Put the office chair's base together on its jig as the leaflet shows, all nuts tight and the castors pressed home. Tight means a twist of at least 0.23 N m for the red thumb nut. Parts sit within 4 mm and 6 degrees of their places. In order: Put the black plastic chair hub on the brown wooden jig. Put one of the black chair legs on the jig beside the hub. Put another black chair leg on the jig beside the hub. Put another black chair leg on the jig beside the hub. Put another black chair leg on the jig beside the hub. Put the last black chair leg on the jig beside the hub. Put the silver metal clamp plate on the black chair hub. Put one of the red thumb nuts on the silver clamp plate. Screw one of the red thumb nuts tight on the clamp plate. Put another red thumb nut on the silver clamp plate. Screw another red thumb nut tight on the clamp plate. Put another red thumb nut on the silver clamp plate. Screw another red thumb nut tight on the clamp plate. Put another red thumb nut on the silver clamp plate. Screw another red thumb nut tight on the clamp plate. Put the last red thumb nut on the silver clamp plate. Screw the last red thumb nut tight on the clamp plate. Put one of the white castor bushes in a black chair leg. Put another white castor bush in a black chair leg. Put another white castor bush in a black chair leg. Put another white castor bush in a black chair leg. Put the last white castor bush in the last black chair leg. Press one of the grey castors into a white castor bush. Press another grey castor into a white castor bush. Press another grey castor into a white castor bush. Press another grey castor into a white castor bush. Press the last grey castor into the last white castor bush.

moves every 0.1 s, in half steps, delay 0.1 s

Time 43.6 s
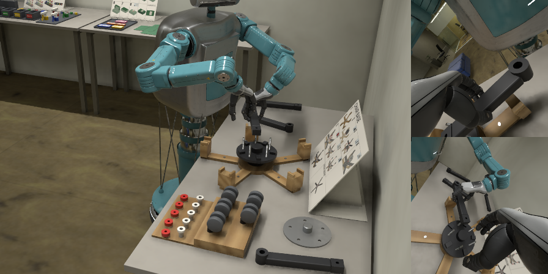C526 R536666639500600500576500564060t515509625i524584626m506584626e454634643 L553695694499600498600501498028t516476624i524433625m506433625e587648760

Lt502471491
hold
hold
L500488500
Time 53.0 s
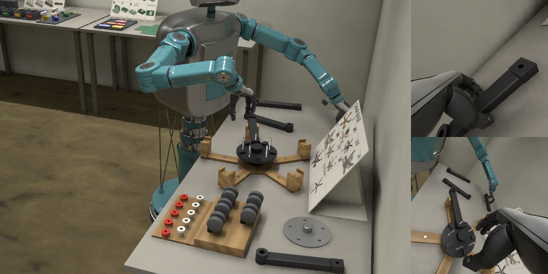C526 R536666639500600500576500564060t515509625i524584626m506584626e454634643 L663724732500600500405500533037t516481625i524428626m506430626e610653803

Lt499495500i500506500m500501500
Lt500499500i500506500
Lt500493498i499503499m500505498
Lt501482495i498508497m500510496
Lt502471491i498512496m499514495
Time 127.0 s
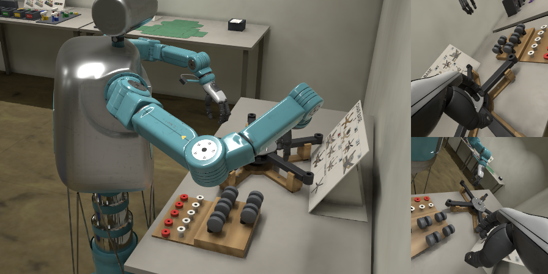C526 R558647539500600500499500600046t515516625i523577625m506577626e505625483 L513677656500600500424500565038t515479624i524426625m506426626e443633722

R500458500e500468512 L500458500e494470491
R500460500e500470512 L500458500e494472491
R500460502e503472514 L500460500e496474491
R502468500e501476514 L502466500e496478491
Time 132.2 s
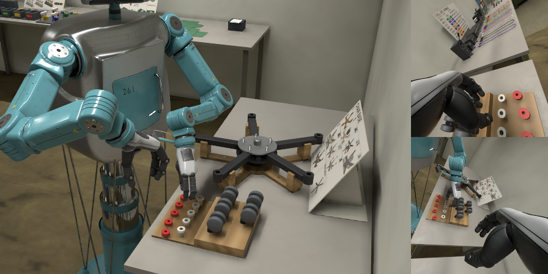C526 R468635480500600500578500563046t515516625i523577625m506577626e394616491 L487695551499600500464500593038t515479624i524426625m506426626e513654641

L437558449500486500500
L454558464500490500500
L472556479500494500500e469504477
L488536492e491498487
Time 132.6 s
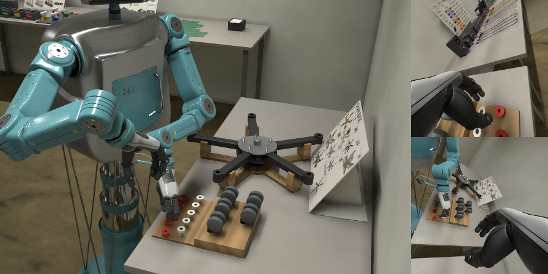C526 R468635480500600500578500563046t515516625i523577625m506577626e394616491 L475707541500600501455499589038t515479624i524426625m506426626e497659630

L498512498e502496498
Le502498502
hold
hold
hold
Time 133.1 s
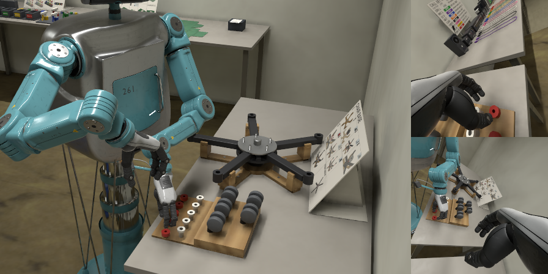C526 R468635480500600500578500563046t515516625i523577625m506577626e394615491 L474710540500600500455500589038t515479624i524426625m506426626e496658628

L502520502500498498500e506498497
L502540502e507494495
L502548502e500498498
L500546502e492504502
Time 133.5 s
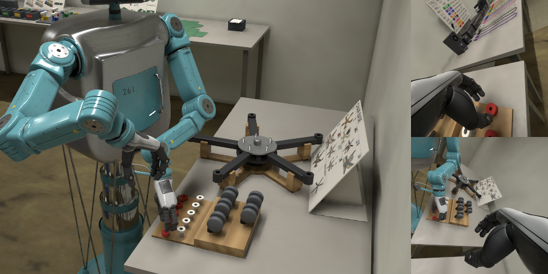C526 R468635480500600500578500563046t515516625i523577625m506577626e394616491 L474715541501600500454500589038t515479624i524426625m506426626e497658628

L498542502
L500532502
L500516502
hold
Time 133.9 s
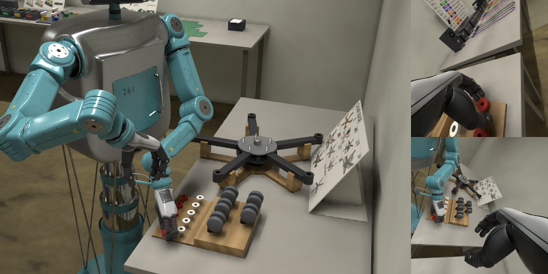C526 R468635480500600500578500563046t515516625i523577625m506577626e394616491 L474723541501600500454500589038t515479624i524426625m506426625e495659628

hold
Lt500496501i500505500m500505500
hold
Lt500495500i500505500m500505500
L502504500t501494500i500505500m500505500
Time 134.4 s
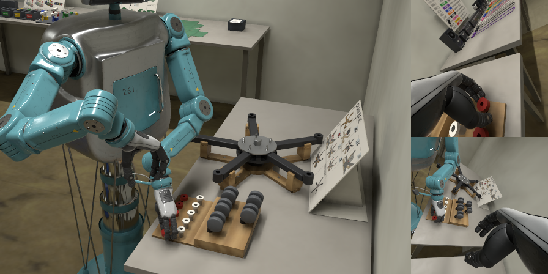C526 R468635480500600500578500563046t515516625i523577625m506577626e394616491 L474723541500600500454500589035t514479624i524429625m506429626e495659628

Lt501493500i500505500m500505500
Li500505500m500505500
Lt501492499i500505500m500505500
Lt501491499i500505500m500505500
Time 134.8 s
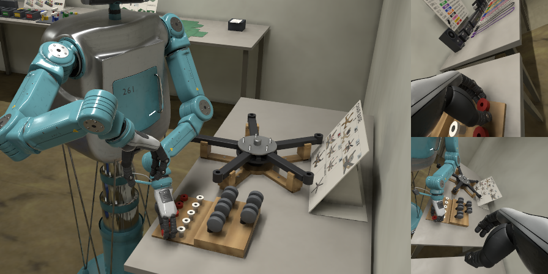C526 R468635480500600500578500563046t515516625i523577625m506577626e394616491 L474722541500600500454500589025t514476625i524436625m506436626e495659628

L503492504t501496499i500501500m500501500
L505464507498504500500t501492498i500502499m500502499
L514436520498508500500t501489497i499504498m500504497
L528424541500514500500t501487497i499506498m500506497e566482538
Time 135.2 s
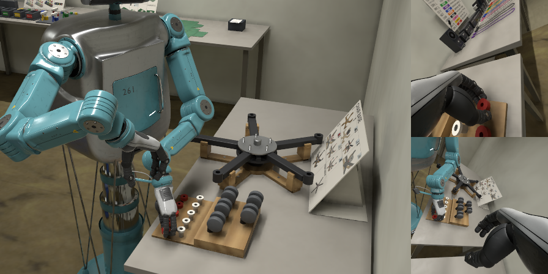C526 R468635480500600500578500563046t515516625i523577625m506577626e394616491 L474719542500600500455500589022t515474625i524437626m506437626e497659629

L545426565502520500500e585472559
L561434586502526500500e595464584
L570444601500530500500e595456604
L573454606500532500500e589444615
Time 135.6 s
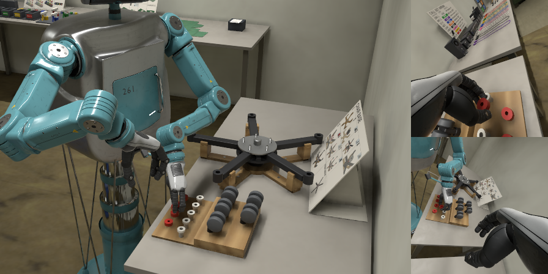C526 R468635480500600500578500563046t515516625i523577625m506577626e394615491 L483704554500600500468501595020t515472625i524437625m506438625e513654641

L574460608502532500500e578430619
L576466610502534502500
L578474611502536502500
L579480613502536502500
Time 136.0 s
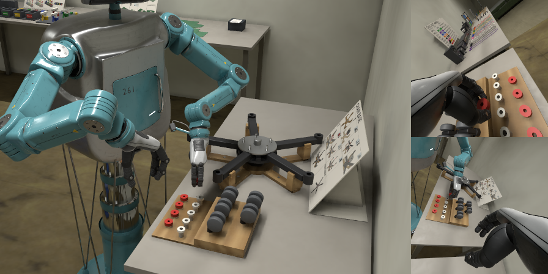C526 R468635480500600500578500563046t515516625i523577625m506577626e394616491 L499695577501600499491501600020t515472625i524437625m506438625e530640666

L577484616502536502500
L577486616502536502500
L578488609500534502500e494406585
L577490603500530500500e485424570
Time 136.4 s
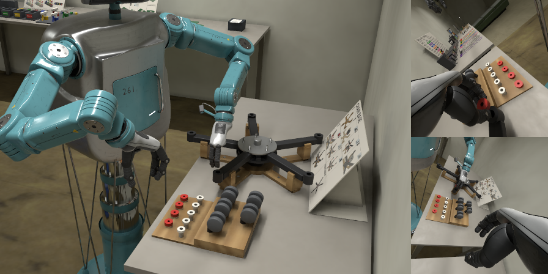C526 R468635480500600500578500563046t515516625i523577625m506577626e394616491 L515692601500600501517499598020t515472625i524437625m506438625e534620691

L576492599500528500500
L575494602500528502500
L575492604500528502500
L570496599500524500500
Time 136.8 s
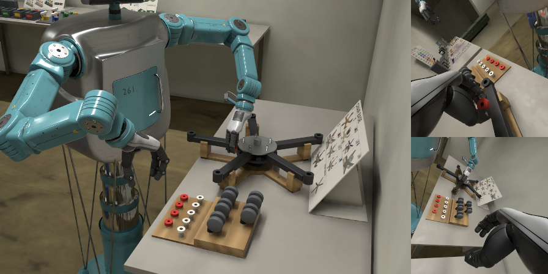C526 R468635480500600500578500563046t515516625i523577625m506577626e394616491 L530690622500600500538500593020t515472625i524437625m506438625e529608705

L561504586500520500500
L547520566502516500500
L533528545502510500500
L517520523t500492498i499505499m500503499
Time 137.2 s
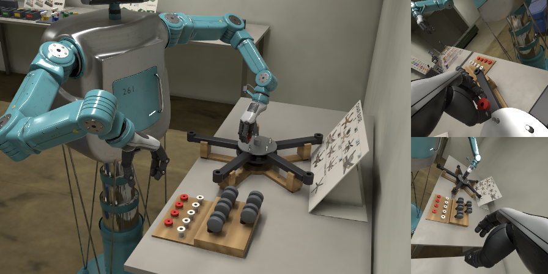C526 R468635480500600500578500563046t515516625i523577625m506577626e394616491 L543691640500600500551501586020t515472625i524437625m506438625e525606710

hold
hold
hold
hold
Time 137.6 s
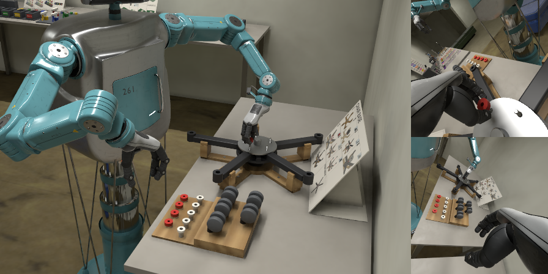C526 R468635480500600500578500563046t515516625i523577625m506577626e394616491 L545693643500600500553500585020t515473625i524437626m506438625e525607709

hold
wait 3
Le494514503
hold
L500502502e491518506
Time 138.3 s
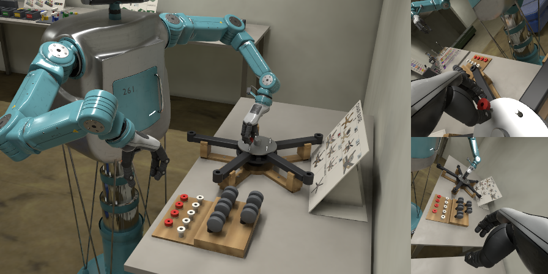C526 R468635480500600500578500563046t515516625i523577625m506577626e394616491 L545693643500600500553500585020t515473625i524437626m506438625e525608709

Le493520503
Le489522506
hold
Le491518504
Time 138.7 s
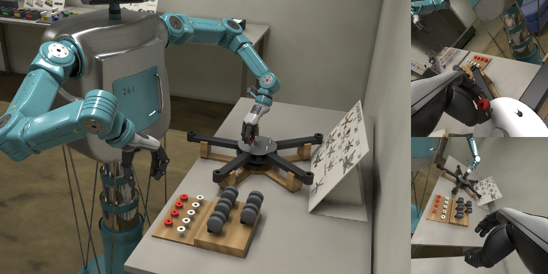C526 R468635480500600500578500563046t515516625i523577625m506577626e394616491 L545693643500600500553500585020t515473625i524437626m506438625e523612711

Le489524504
Le487528505
Le486528503
Le484530503
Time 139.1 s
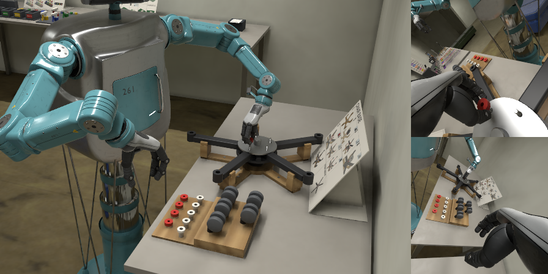C526 R468635480500600500578500563046t515516625i523577625m506577626e394616491 L545694643500600500553500585020t515473625i524437626m506438625e521616712

Le484534501
Le482540499
L500500498500502500500e479544496
Le474552493
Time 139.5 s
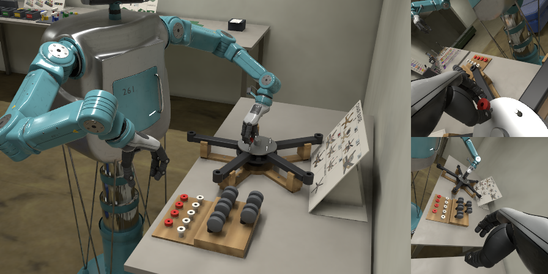C526 R468635480500600500578500563046t515516625i523577625m506577626e394616491 L545693643500600500553500585020t515473625i524437626m506438625e517623712

L500500500e471556489
Le468560484
Le469560477
Le478544482
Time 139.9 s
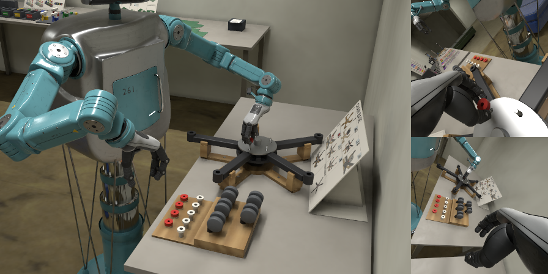C526 R468635480500600500578500563046t515516625i523577625m506577626e394615491 L545693643500600500554500584020t515473625i524437626m506438625e511635710

hold
hold
hold
hold
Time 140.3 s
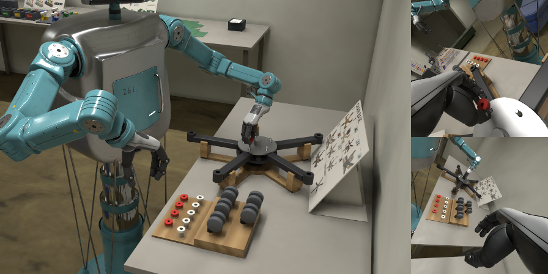C526 R468635480500600500578500563046t515516625i523577625m506577626e394616491 L545694643500600500554500584020t515473625i524437626m506438625e509641707

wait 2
L504504497498500502500
L507508495496500503500
L507508495
L504506497
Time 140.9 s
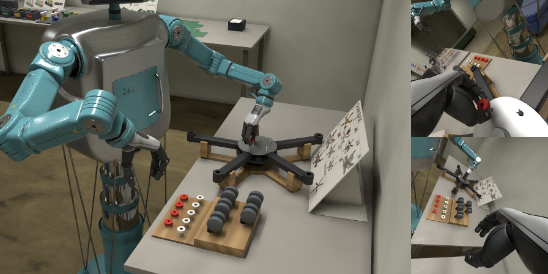C526 R468635480500600500578500563046t515516625i523577625m506577626e394616491 L546694643499600499554502584020t515473625i524437626m506438625e509641706

L500504500
L500504500
L500508500
L500510500
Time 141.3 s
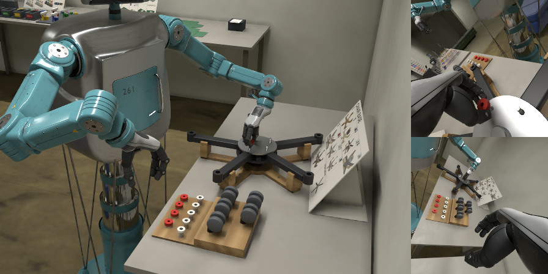C526 R468635480500600500578500563046t515516625i523577625m506577626e394616491 L546695642498600499554502584020t515473625i524437626m506438625e509642706

Li499506498
Lt501490498m500504499
Lt501489498i499506498
Lt501488497m500504498
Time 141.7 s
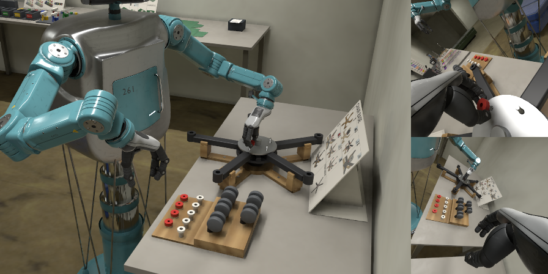C526 R468635480500600500578500563046t515516625i523577625m506577626e394616491 L546696642499600498554502584020t514473625i524438625m506438625e509642705

hold
L500496502t502488497
L498490500i499506498m500504499
L496490501496500491500t502490498
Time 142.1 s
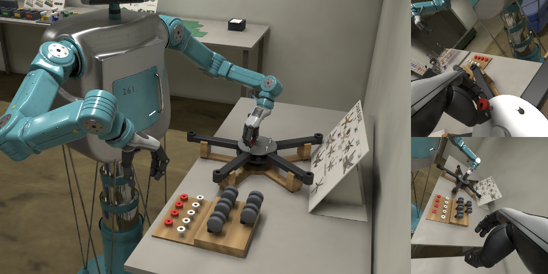C526 R468635480500600500578500563046t515516625i523577625m506577626e394616491 L546696642498600499554502584020t514473625i524438625m506438625e509642705

L494494503492500481500t501492498i499505498m500503499
L496496503493500485500
hold
Li499505499
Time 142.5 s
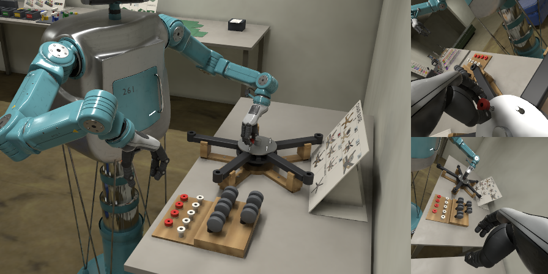C526 R468635480500600500578500563046t515516625i523577625m506577626e394616491 L546694643507600495554500584020t515473625i524438625m506438625e506641709

hold
hold
L498504498502500502500
L497508496505500503500
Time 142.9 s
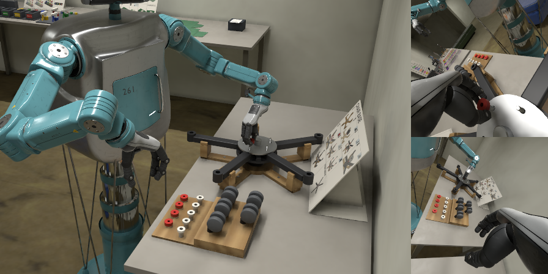C526 R468635480500600500578500563046t515516625i523577625m506577626e394616491 L546694642507600495554500584020t515473624i524437625m507438625e506641709

L500506498
L500504500
L500504500
L500506500
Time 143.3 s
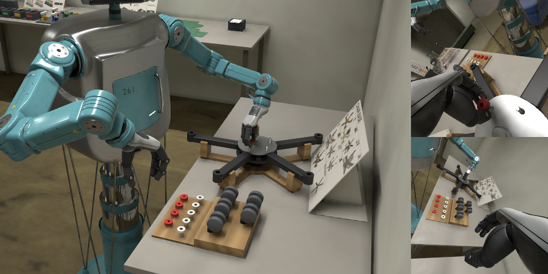C526 R468635480500600500578500563046t515516625i523577625m506577626e394616491 L546695642506600497554499584020t515473624i524437625m507438625e507641708

L500508500
L500508500
L500506500
hold
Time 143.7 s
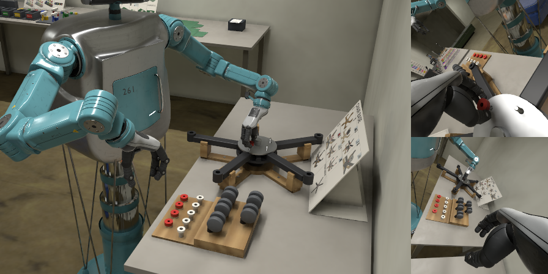C526 R468635480500600500578500563046t515516625i523577625m506577626e394616491 L546697642506600497554500584020t515473624i524437625m507438625e506642708

hold
hold
L500504500t501490498i499506498m500504499
L500510500t501489498i498507498
L500514500
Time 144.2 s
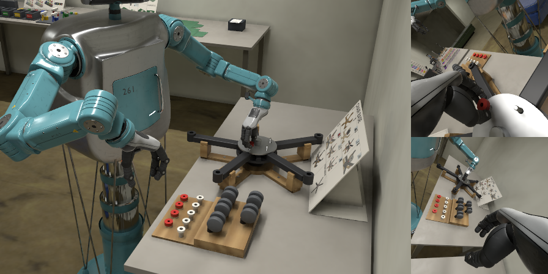C526 R468635480500600500578500563046t515516625i523577625m506577626e394616491 L546697642506600497554499584020t515473624i524438625m507438625e506642708

L500512500500506500500
L500508500500538500500
L500504500500574500500
L500502500500592500500t501487497
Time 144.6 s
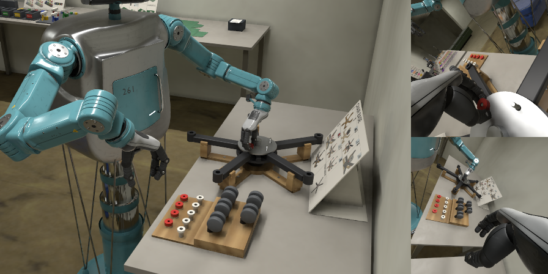C526 R468635480500600500578500563046t515516625i523577625m506577626e394616491 L546700642506600496562499578020t515473625i523438625m507439625e508643706

L500502500502596500500t501486496i499508497m499505498
L500502500502598500500t500485496i499509497e552490441
L500502500500590500500t500489497i499507498m500504498e552474453
L500502500500558500500t500496500i500502500m501501500
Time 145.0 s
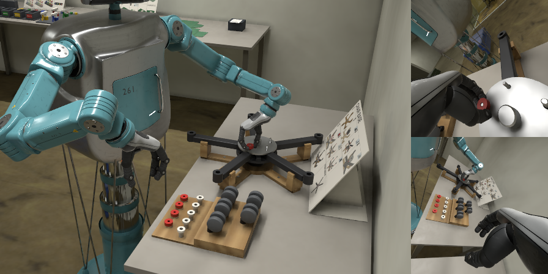C526 R468635480500600500578500563046t515516625i523577625m506577626e394616491 L546700642502600494598499521019t516472625i524438625m506439625e519642694

Lt500501500i500499500m501499500
L500502500t500502500i500499500m500498500
Lt500502500i499498500m500498500
Lt500502500i499498500m500497500
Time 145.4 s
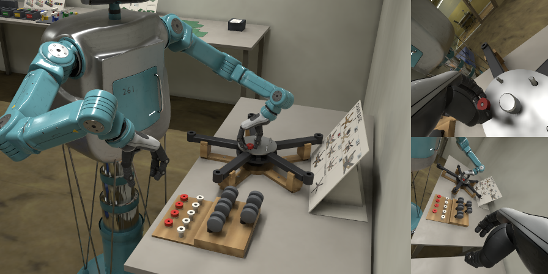C526 R468635480500600500578500563046t515516625i523577625m506577626e394616491 L545700642501600493600499496022t516474625i524436625m507438625e523639690

Lt500505500i500494500m500493500
Li500493500m500492501
Lt499503500
Lm500497500
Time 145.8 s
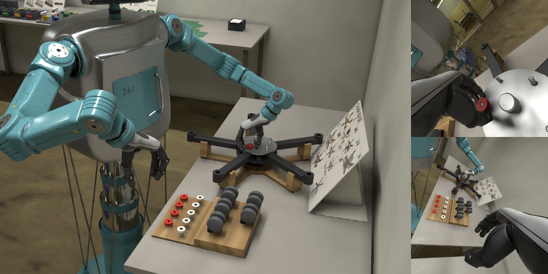C526 R468635480500600500578500563046t515516625i523577625m506577626e394616491 L546700642501600493600499496030t516478625i523432626m507433625e523639690

hold
hold
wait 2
L500498500509454502500
L500496498513406506500
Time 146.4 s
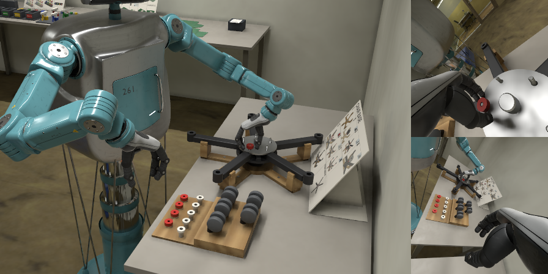C526 R468635480500600500578500563046t515516625i523577625m506577626e394616491 L546700642501600494600499500037t515480625i523428626m507428625e523639690

L500498500509384504500
L502500500502382502500t500499499e457478582
L502500500500380500500
L502498500500382500500
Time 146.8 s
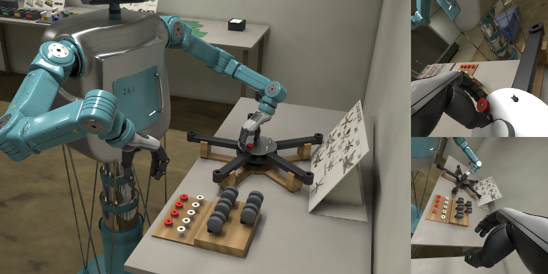C526 R468635480500600500578500563046t515516625i523577625m506577626e394616491 L546700642500600501568499574036t515479624i523428626m507428625e517637702

L502498500498384500500
L500498498498388498500e438478561
L500500498498392498500e415526537
L500500498498394498500e401562513
